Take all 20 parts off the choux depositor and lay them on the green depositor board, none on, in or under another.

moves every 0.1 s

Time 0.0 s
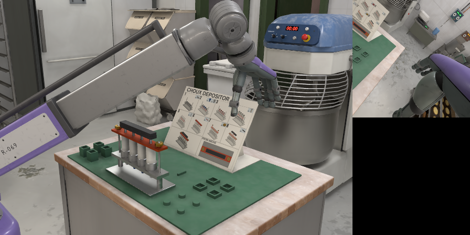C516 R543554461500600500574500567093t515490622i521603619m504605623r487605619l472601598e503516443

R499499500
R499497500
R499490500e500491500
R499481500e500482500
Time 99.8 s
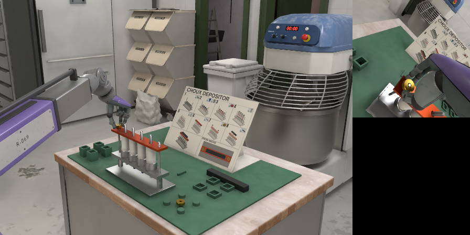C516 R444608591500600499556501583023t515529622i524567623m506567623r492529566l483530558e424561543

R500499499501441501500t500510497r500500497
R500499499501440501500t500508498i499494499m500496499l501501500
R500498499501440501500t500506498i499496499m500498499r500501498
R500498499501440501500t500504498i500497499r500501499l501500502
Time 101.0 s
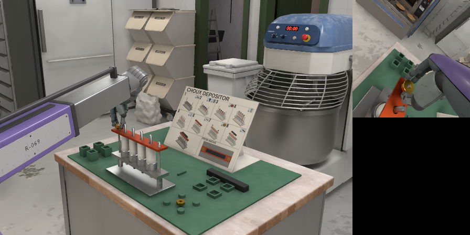C516 R444608592500600500436500577030t515525622i524570624m506570623r492528565l483531557e453561550

R499498498499552500500r499502509l500499506
R499498498500560500500t500498500l500501510
R499498498501561499500r499502508l500501507
R499498498501561499500t500501500r500501503l499502507
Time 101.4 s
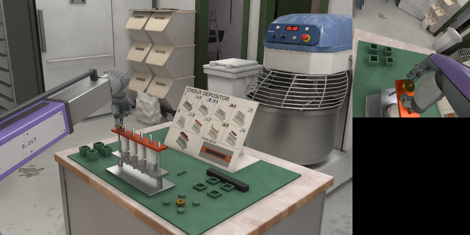C516 R444608591499600499506501600037t515521622i524573624m506573623r491530575l483531566e437561541

R499498499501561499500r500501503l500500504
R500498500501562499500l500501502
R500497500500562498500l500501502
R500497499500562498500
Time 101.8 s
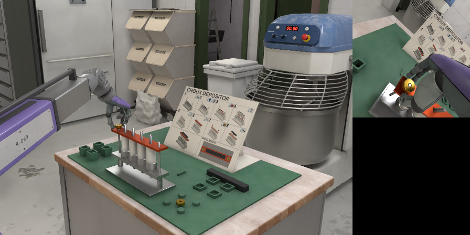C516 R444608591498600500577502563036t515522622i524573624m506573623r491531578l482532569e419561547

R500498499500562498500
R500498499499562499500l500500501
R500498499499562499500t500503500i500493499m500497500
R500498500499562499500t500504500m500496500
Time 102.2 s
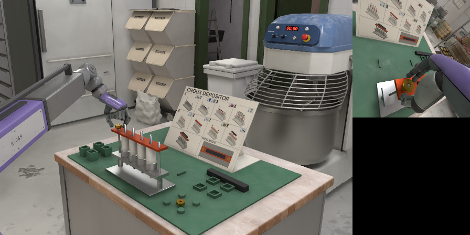C516 R444608591499600501599501485034t515523622i524572623m506572623r491531579l482532570e412560566

R500499499499551499500t500504500m500496500
R500499499498531500500t500504500i500498500m500496500
R500498498499516500500t500501500i500501500m501499500
R500498499499509500500t500504499i499499500m500499500r500500498l501500500
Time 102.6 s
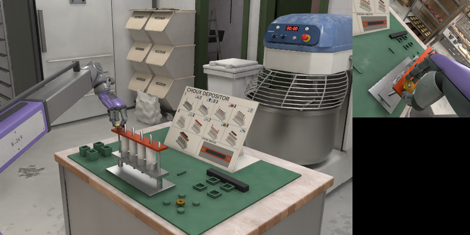C516 R444608591500600501580500440026t515526622i524568623m506568623r491531579l482532570e415560580

R500498499500494500500t501509497i499495499m500497498r500499496l501499496
R500499499500469501500t501512496i499493499m500495498l502499496
R500498498500448500500m500495498r500499496l502499496
R500498498500440500500t501513496i499492498m500494498r500499496l502499496
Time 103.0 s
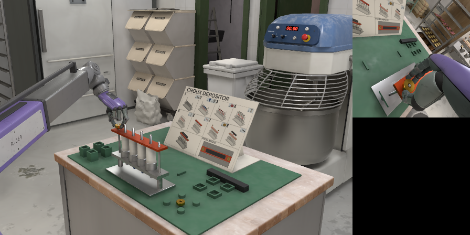C516 R444608592499600500591501459023t515529621i524567623m506567622r492531575l483531567e412561572

R500498498501438499500t501514496i499492498m500493498r500499496l501499496
R500498498501438500500i499492498r500499496l501499496
R500498498501438500500r500499496l500500496
R500498499502438500500t500514496r500499496
